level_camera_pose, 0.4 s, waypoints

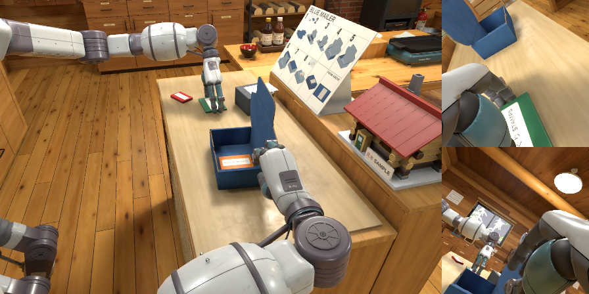R 88 442 548, -14 57 81, -9 -82 56, 14, tips 21 41 153, 30 75 155, 6 76 155. L -40 581 1155, 0 100 -1, -30 1 95, 119, tips 21 15 151, 30 -124 154, 6 -125 154. Base. Camera 1388, 0 57 82, 100 1 0
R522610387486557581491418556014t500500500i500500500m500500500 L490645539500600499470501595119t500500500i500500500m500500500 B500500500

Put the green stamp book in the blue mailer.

Rm501501500 L490646539500600498470502595119t500501500i500499500m500499500
